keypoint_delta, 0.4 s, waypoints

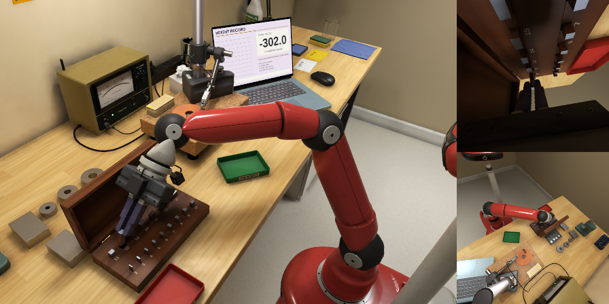R -182 578 437, -40 70 -60, 86 4 -52, 8. Camera 1411, 4 64 77, 100 -6 0

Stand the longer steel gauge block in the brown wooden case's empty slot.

R500509501507500496494499504
